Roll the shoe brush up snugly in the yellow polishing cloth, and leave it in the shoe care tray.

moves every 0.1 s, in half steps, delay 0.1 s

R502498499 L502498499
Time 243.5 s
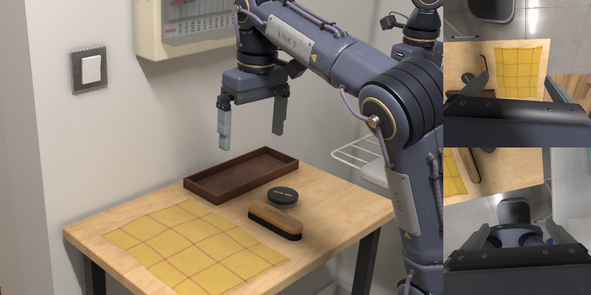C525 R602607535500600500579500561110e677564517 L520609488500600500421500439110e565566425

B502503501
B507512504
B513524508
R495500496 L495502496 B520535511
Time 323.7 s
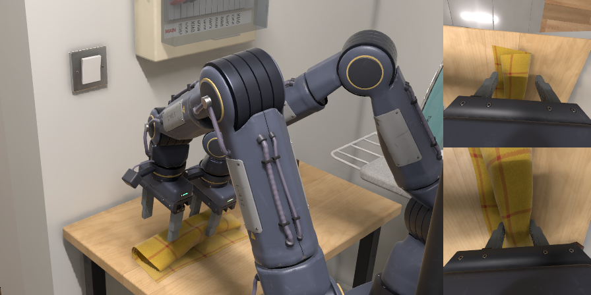C525 R498676523481596519433474569046e568573492 L478664501491599509431487571072e513566432

R503498498525500523500 L497500510476500475500
R503498498525500523500 L500500510477500477500
R503496498524500525500 L503502513477500477500
R503496498524500525500 L504506515477500477500
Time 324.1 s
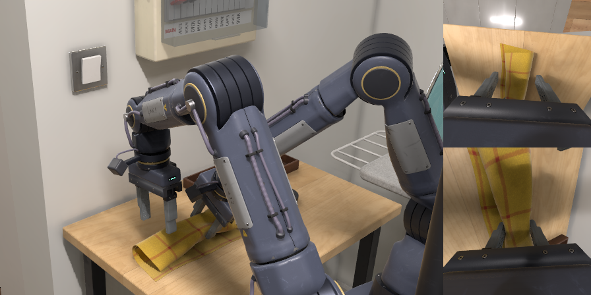C525 R498676522465586536440450562046e570571478 L477664503509599491431513571072e507572444

R503496500525500523500 L504508515476500478500
R503496500525500523500 L505508514476500478500
R503496498527500525500 L509506516477500477500
R503496498525500526500 L513508517476500475500
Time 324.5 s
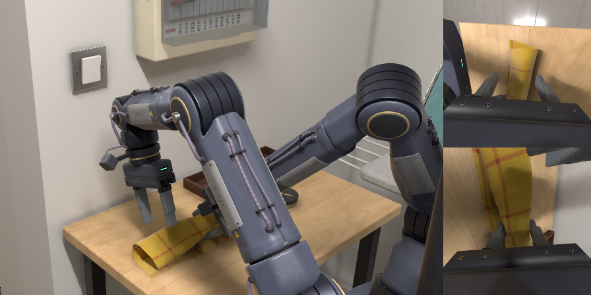C525 R499675522451571550450429551045e569578457 L478666506526593473435537567072e501582457

R502494499524500525500 L516510521476500478500
R501496502518500517500 L513510517483500485500
hold
hold
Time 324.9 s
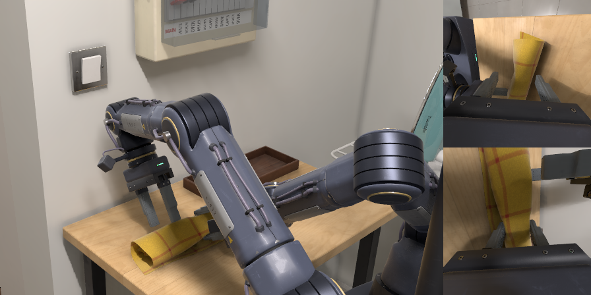C525 R499675522441555560462416539045e566594435 L480668510538584461442555560072e497595469

hold
hold
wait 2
L500504500500500500504
L498512501
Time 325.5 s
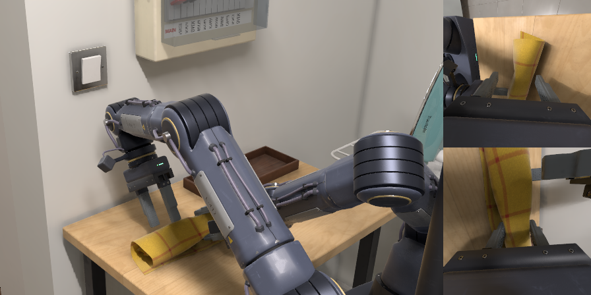C525 R499675522441555560461416539045e566595435 L480668510538584461442554560072e497595469

L501516502
L504516499
L509516496
L512516493
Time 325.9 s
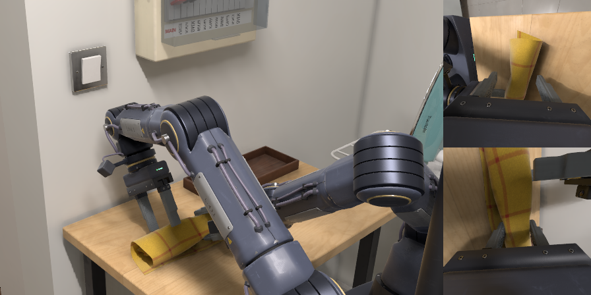C525 R499675522441555560461416539045e566594435 L480671510538584461442555560076e496597469

L516518491
L518518491500500500490e508494501
L517510492e510494503
L512502493500500500480
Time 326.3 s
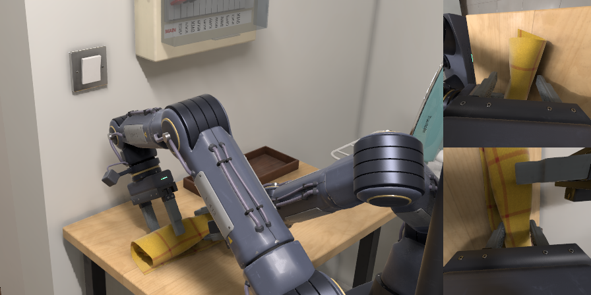C525 R499675522441555560461416539045e566594435 L483675509538584461442555560076e497595469

L508498494
L506496495
hold
hold
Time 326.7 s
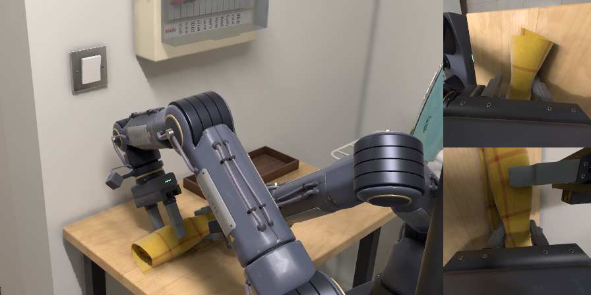C525 R499675522441555560461416539045e566594435 L484675508538584461442555560057e498594469

L502498499500500500460
L502498499500500500460
L503498500500500500460
L504498499500500500490
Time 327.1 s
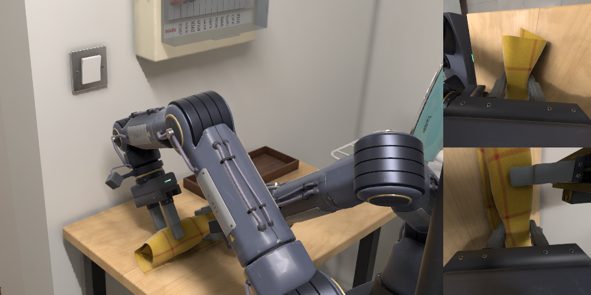C525 R499675522441555559462416539045e566594435 L484675508538584461441555560038e498594468

L504496499500502500490
L503496498500502500490
hold
L503498498502502499500
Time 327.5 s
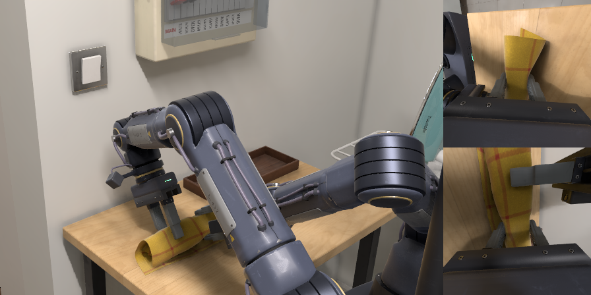C525 R499675522441555560462416539045e566595434 L484675508538584461441555559038e498594469

hold
hold
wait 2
R501498502500502500515
R501498502500502500508
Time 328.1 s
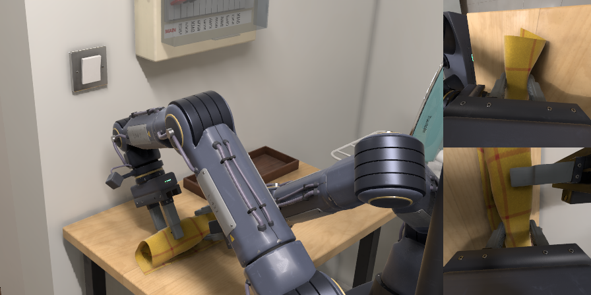C525 R499675522441554560462416539045e566595434 L484675507538584461441554559038e498594468

hold
L504498499
hold
hold
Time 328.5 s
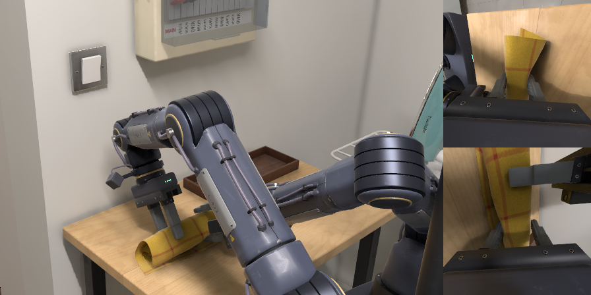C525 R499675522442554560462416539053e566595434 L485675507538584461442554560038e498594468

R502500499e498488514
Re499480521
hold
Re500480523
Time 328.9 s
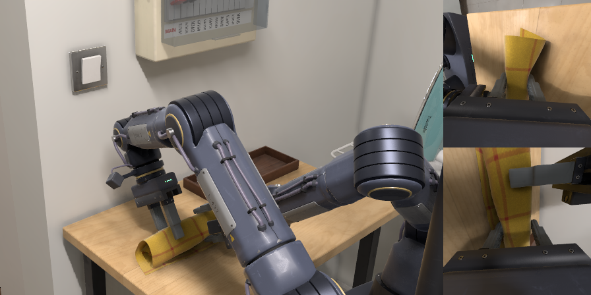C525 R499675522442555560462416539053e566593436 L485675507538584461442554560038e498594468

Re502474532
Re500472533
Re499476531
Re500474536
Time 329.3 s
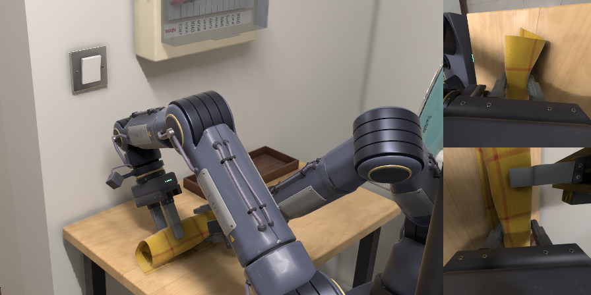C525 R499675522442555560462416539053e566588442 L485675507538584461442554560038e498594468

Re500472543
Re500470550
Re501466560
R503498498e503468563
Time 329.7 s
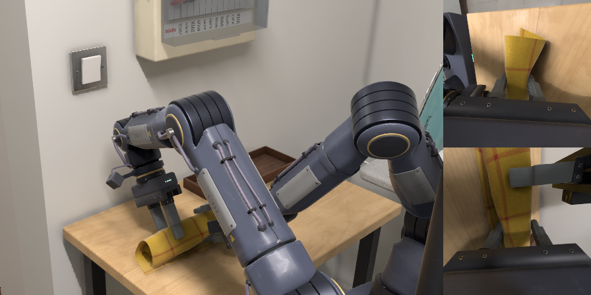C525 R499675522442555560462416539053e567582450 L485675507538584461442554560038e498594468

R511490491e516474533
R519480483e530482497
R527472479495498496500e543480484
R531472481492500493500e551478484
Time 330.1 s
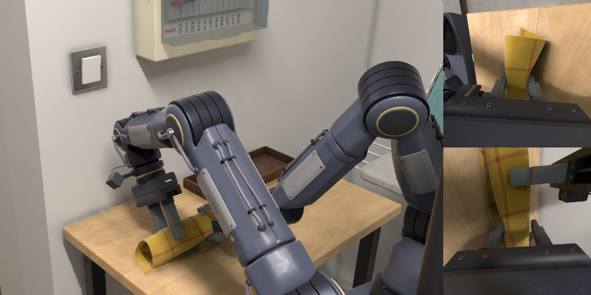C525 R501672520442555560461417539053e570577457 L485675507538584461442554560038e498594468

R521482489494500495500e533478510
Re511478544
Re501478567
Re500480576
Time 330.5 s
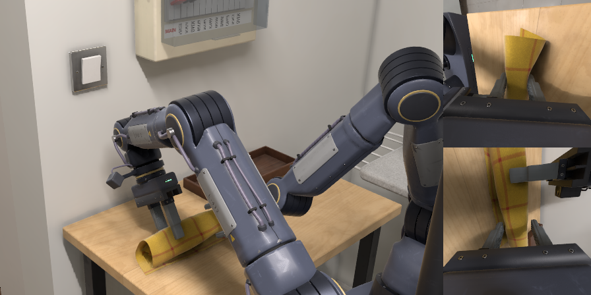C525 R505669518443559557459419542053e578572459 L485675507538584461442554560038e498594468

Re500482576
Re498486577
Re497492572
Re498496570
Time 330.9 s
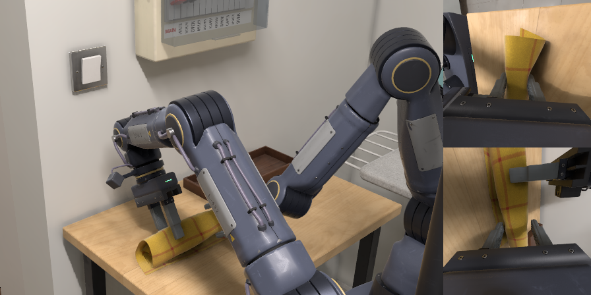C525 R505669518444559558459419542053e578568476 L485675508538584461442554560038e498594468

Re496500571
Re498504570
Re497506568
Re495510566
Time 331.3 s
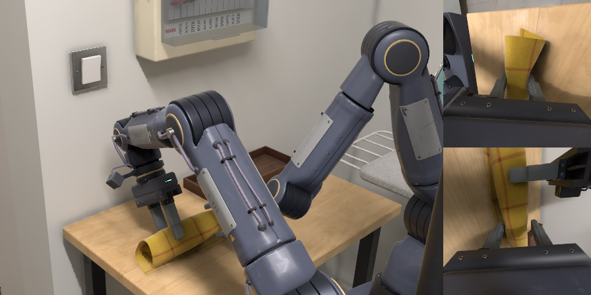C525 R505669518444559558459419542053e578567490 L485675507538584461442554560038e498594468

Re496512564
Re495516562
Re496518564
R502498499500500500512e496520561
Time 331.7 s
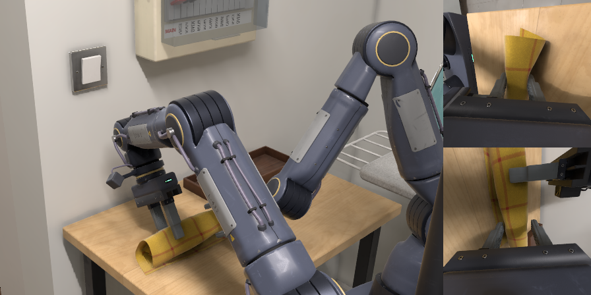C525 R505669518444559558459419542053e577570504 L485675508538584461442554560038e498594468

R505496506493500490500e518510549 L502498499506500505500
R510490513484500482500e543494533 L500498500513500513500
R512484516477500480500 L500498500518500517500
R511484514475500477500 L500500500519500518500
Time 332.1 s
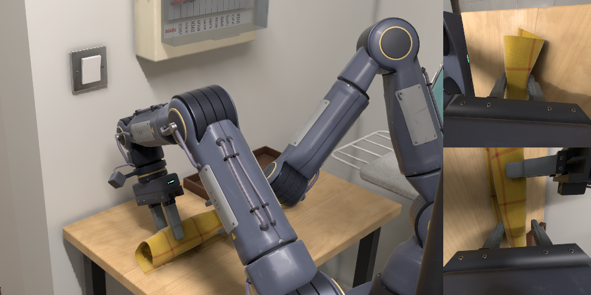C525 R506668520449568553452427549053e581571514 L484675508533588466438547563038e500591466

R507486512477500477500e536512553 L500500500518500517500
R505490506483498485500e519536584 L500500500515500516500
R505494506491500492500e508540577 L500500500513500513500
Re502524542
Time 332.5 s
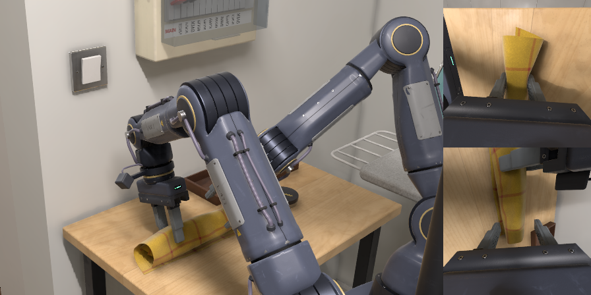C525 R507666522459582541443442558065e590574525 L484676508521595478434531568038e504583460

L502498499
hold
hold
hold
R506494501492512503500 L500500500506500505500
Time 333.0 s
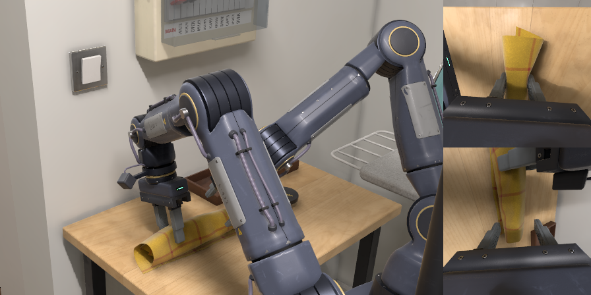C525 R507665523460582541443443559065e590577530 L484676508520596479433529569038e505582459

R510488503484526505500 L499502498511500511500
R511482504480532507500 L499500498514500512500
R511484504480532507500 L500502500514500512500
R509484506481530505500 L500502500511500511500
